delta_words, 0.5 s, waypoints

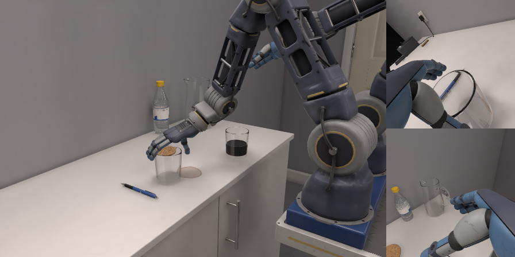R 184 135 1077, -77 61 18, 22 0 97, 81, tips 13 -10 103, 18 89 104, 3 89 105, -11 90 102. L -72 373 903, -29 94 16, 84 17 52, 81, tips 12 22 96, 18 -101 97, 3 -102 98, -11 -102 94. Camera 454, 0 31 95, 100 0 0

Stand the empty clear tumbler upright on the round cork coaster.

R tipaway 0 L down 4 tipaway 0t500490506i500511507m500512507r500512507
